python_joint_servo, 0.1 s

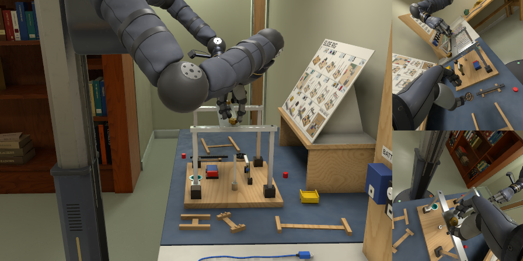R joints 36 39 -49 110 88 -92 -72, 363 -116 1084, 1 0 -100, -62 78 0, 31, tips 15 24 125, 24 70 126, 6 70 125, -10 40 66, -21 39 59. L joints 81 77 -122 112 131 -31 -88, 358 261 1042, 2 -14 -99, -14 98 -14, 33, tips 15 -23 124, 23 -70 125, 6 -71 125, -10 -40 66, -22 -39 59. Torso joints 934. Base. Camera 251 -1112 1362, 1 95 -30, 100 -2 -2
right.servo_j([0.622, 0.676, -0.858, 1.918, 1.536, -1.598, -1.261])
right.gripper.move(0.031)
right.move_thumb(0.015, 0.024, 0.125)
right.move_index(0.024, 0.070, 0.126)
right.move_middle(0.006, 0.070, 0.125)
right.move_ring(-0.010, 0.040, 0.066)
right.move_little(-0.021, 0.039, 0.059)
left.servo_j([1.415, 1.342, -2.127, 1.948, 2.293, -0.546, -1.533])
left.gripper.move(0.033)
left.move_thumb(0.015, -0.023, 0.124)
left.move_index(0.023, -0.070, 0.125)
left.move_middle(0.006, -0.071, 0.125)
left.move_ring(-0.010, -0.040, 0.066)
left.move_little(-0.022, -0.039, 0.059)
torso.move(0.934)
base.move(0.000, 0.000, 0.000)

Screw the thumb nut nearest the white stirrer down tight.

right.servo_j([0.714, 0.613, -0.944, 1.840, 1.583, -1.740, -1.474])
right.gripper.move(0.032)
right.move_thumb(0.015, 0.023, 0.125)
right.move_middle(0.006, 0.069, 0.125)
right.move_ring(-0.010, 0.041, 0.066)
left.servo_j([1.416, 1.343, -2.127, 1.951, 2.291, -0.546, -1.532])
left.move_little(-0.021, -0.039, 0.059)
